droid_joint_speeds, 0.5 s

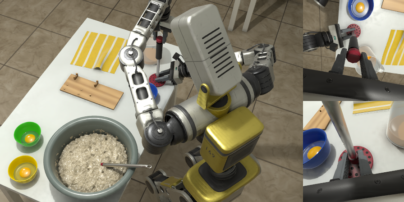R joints 49 52 -83 104 -141 12 22, 482 -95 25, 55 67 -50, 77 -64 0, 21. L joints 102 -12 -80 48 94 -103 1, 485 -92 278, 0 0 -100, 87 50 0, 31. Torso joints 326. Base. Camera -449 614 1403, 48 -35 -80, -56 -83 3

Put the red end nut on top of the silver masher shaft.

[0.00, 0.00, 0.00, 0.00, 0.00, 0.00, 0.00, 1.00, 0.00, 0.01, 0.00, 0.01, 0.01, 0.01, -1.99, 0.81, 0.001, 0.000, 0.000, 0.000]
